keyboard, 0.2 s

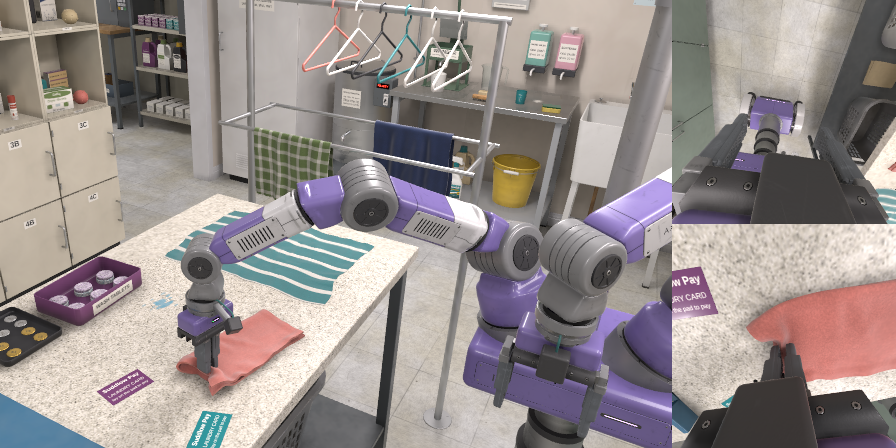R -205 726 883, -1 100 -2, 59 2 81, 8. L 293 525 577, 0 100 0, -89 0 45, 94. Camera 756, 2 43 90, 100 -5 0

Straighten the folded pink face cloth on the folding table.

R> d14 r25 w18 k3 j2 x3
